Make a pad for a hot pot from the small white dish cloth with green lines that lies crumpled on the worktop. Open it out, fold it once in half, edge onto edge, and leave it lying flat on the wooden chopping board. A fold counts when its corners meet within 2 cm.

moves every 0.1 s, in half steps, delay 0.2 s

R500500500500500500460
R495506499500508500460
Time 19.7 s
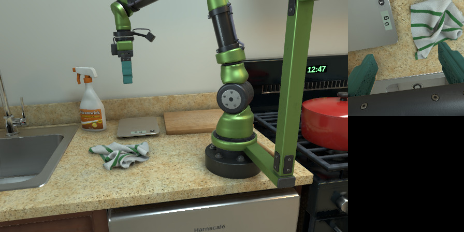C518 R461537473500600500516500401094e528466436

R486516496500522500460
R475530493500542500500
R465544492500562500500
R457554490500574500460
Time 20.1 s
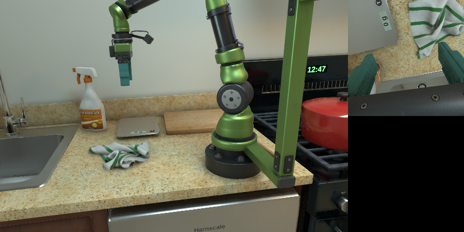C518 R458540472500600500500500400083e526467437

R454556488500578500462
R454556485501580502500
R456558488501582502500
R455558489500582500500
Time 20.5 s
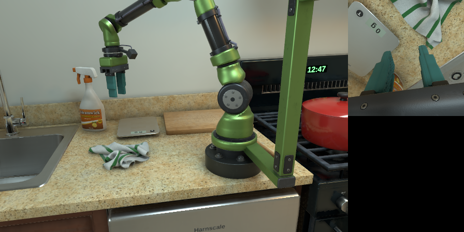C518 R449552470500600500446500416030e516470439

R454556488500580500500
R454556488501580502500
R454556488501582502500
R454558488500582500500
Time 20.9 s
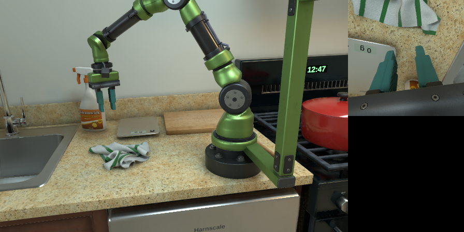C518 R439564467500600500408500460030e504476438

R454558488500580500500
R455556489501580502500
R456554488501578502500
R462546490501566502500
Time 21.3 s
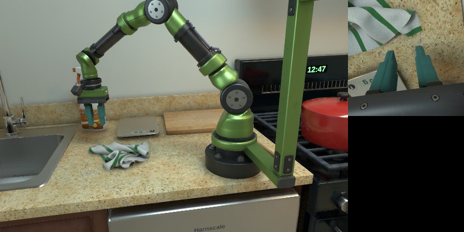C518 R430575465501600500401501512030e495482437

R473534493501548502500
R485518497499528503500
R495508499
R498500501500502500500
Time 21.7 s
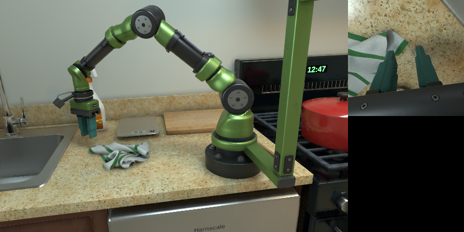C518 R423584463500600500415500552030e486491434

hold
hold
R502502499
R502514499
R502528499
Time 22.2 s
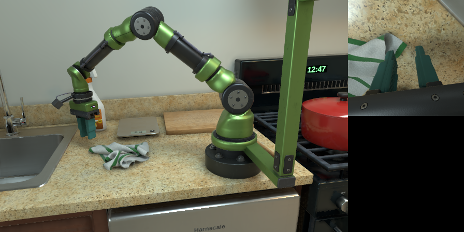C518 R423584463500600500416500554030e485491433

R503538501
R505542501
R504538500
R502528499
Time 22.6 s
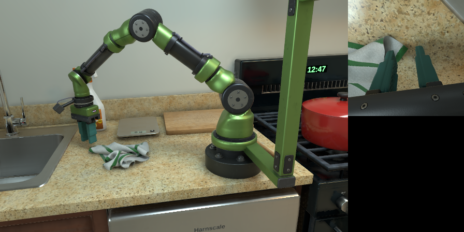C518 R423589463500600500416500554030e484493434

R500516500
hold
hold
hold
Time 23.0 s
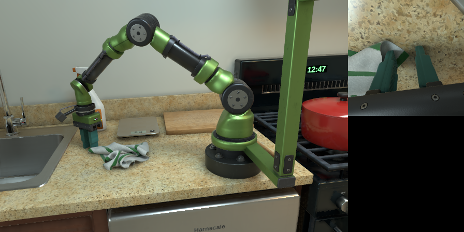C518 R424595463500600500416500554030e482495434

R500502500500500500495
hold
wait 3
R500502500500500500495
hold
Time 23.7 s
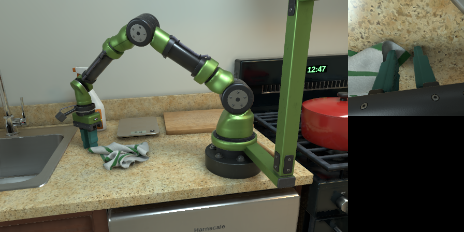C518 R424595463500600500416500554025e482496434

R500502500500500500495
hold
R498502501501500502495
hold
